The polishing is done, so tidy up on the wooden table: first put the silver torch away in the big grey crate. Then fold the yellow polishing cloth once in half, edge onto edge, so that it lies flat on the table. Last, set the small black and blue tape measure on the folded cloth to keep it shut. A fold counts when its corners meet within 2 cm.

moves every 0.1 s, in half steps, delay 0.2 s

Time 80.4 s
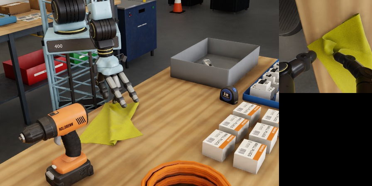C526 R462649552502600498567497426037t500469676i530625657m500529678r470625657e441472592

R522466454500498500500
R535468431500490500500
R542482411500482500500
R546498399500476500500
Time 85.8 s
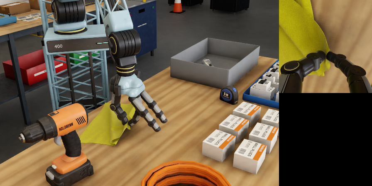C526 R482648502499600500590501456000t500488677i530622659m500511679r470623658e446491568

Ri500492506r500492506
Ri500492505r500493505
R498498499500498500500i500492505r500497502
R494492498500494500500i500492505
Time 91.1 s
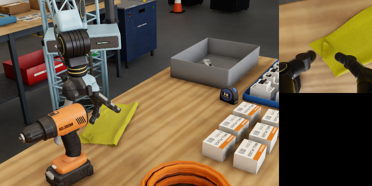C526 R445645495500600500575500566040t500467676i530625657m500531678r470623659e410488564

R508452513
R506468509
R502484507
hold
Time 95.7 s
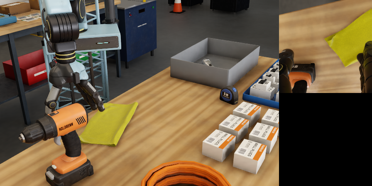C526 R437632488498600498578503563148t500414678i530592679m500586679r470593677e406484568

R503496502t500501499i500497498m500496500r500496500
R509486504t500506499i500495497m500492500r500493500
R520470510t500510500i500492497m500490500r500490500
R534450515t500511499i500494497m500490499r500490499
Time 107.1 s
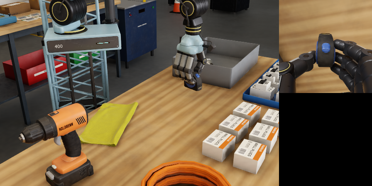C526 R543634560500600500423500436026t500474675i530523678m500524678r470523678e482483614

R399496454
R399496454499500502500
R399498454
R399498454
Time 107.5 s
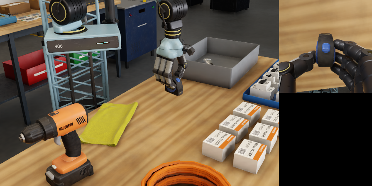C526 R523633550500600500423501436026t500474675i530523678m500524678r470523678e472479609

R399498454
R399498454
R399496454
R399496454
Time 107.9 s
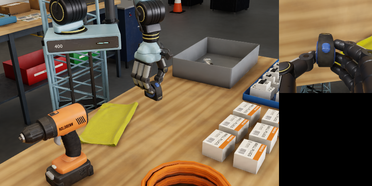C526 R502634541500600500423500436026t500474675i530523678m500524678r470523678e463476604

R399496454
R401498455
R401500455
R404504455
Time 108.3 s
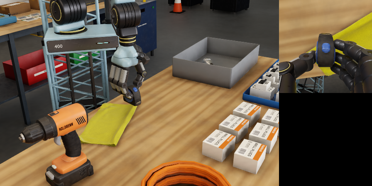C526 R481633531500600500424500436026t500474675i530523678m500524678r470523678e453474598

R419518461
R439532471
R465546484
R483548492
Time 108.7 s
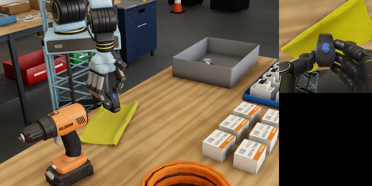C526 R463636522500600500423500436026t500474675i530523678m500524678r470523678e445474591

R494540498
R497528500
R499520502
R500516500
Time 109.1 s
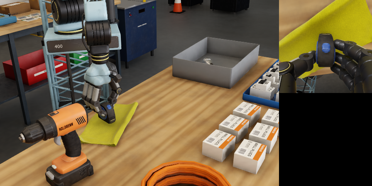C526 R460645520500600500424500436026t500474675i530523678m500524678r470523678e446479584

R500508500
hold
hold
hold
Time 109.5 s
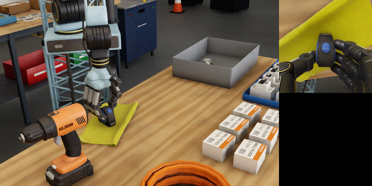C526 R460648521500600500423500436026t500474675i530523678m500524678r470523678e447481581

R500500500t500515495i500492498m500491497r500492498
Rt500505498i500497499m500497499r500497499
Rt500499500i500501500m500501500r500501500
hold
Ri500501500m500501500r500501500
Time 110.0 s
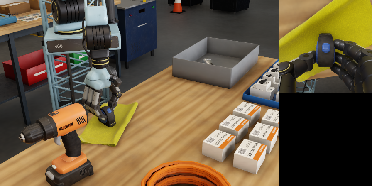C526 R460648521500600500423500436027t500473675i530524678m500524678r470524678e447481581

Rt500499500i500501500m500501500r500501500
Rt500497500i500503500m500503500r500503500
Rt500493500i500507500m500507500r500507500
Rt500488500i500510500m500510500r500510500
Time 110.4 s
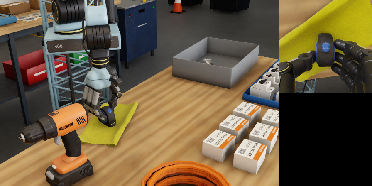C526 R460648521500600500423500436031t500472676i530525678m500526678r470526678e447481581

Rt500487500i500512500m500511500r500511500
Rt500488500i500512500m500511500r500512500
Rt500489500i500512500m500511500r500512500
Rt500491500i500510500m500510500r500510500
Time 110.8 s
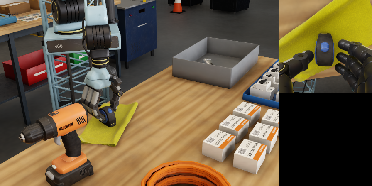C526 R460648521500600500423500436052t500460676i530536678m500537679r470536678e447481581

hold
hold
hold
hold
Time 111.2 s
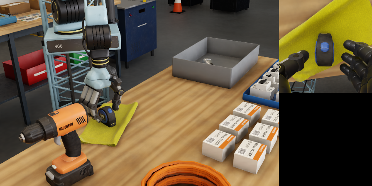C526 R460648521500600500423500436073t500451676i530547678m500547679r470547678e447481581

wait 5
R500498500
R500490500
R500478500
R500456500
R500434500
R499412502
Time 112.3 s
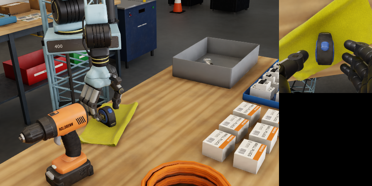C526 R460646521500600500423500436074t500450676i530548678m500548679r470547678e446480583

R500400500
R500394500
R500396500
R500406500
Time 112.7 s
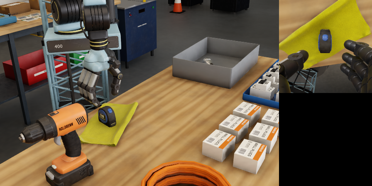C526 R460627521500600499423500436074t500450676i530548678m500548679r470547678e440470597

R500422500
R498446499
R500466500
R500486500
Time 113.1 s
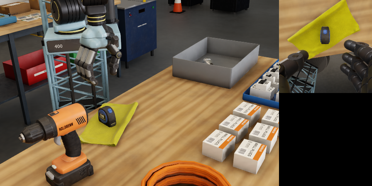C526 R460610521500600499423500436074t500450676i530548678m500548679r470547678e436465606

hold
hold
hold
hold
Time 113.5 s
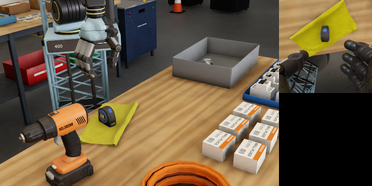C526 R460606521500600500423500436074t500450676i530548678m500548679r470547678e435464608

hold
hold
hold
hold
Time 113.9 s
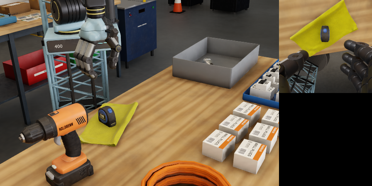C526 R460606521500600500423500436074t500450676i530548678m500548679r470547678e435464608

hold
hold
hold
hold
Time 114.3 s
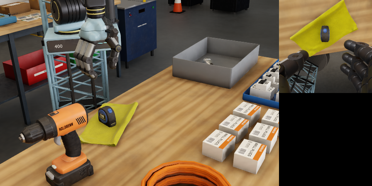C526 R460606521500600500423500436074t500450676i530548678m500548679r470547678e435464608

done
